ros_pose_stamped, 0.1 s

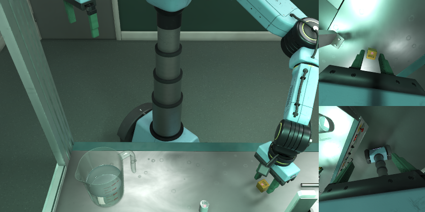R 419 43 361, 0 0 -100, 0 -100 0, 110. L 266 659 27, 9 -3 -100, -28 -96 0, 42. Camera 809 765 800, -50 -51 -70, -71 70 0
right_pose: {position: {x: 0.4191, y: 0.0434, z: 0.3612}, orientation: {x: -1.000, y: 0.000, z: 0.000, w: 0.000}}
right_gripper: {position: 0.1100}
left_pose: {position: {x: 0.2658, y: 0.6588, z: 0.0272}, orientation: {x: 0.989, y: -0.142, z: 0.049, w: 0.009}}
left_gripper: {position: 0.0420}

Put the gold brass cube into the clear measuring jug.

left_pose: {position: {x: 0.2659, y: 0.6589, z: 0.0275}, orientation: {x: 0.989, y: -0.141, z: 0.049, w: 0.009}}
left_gripper: {position: 0.0094}
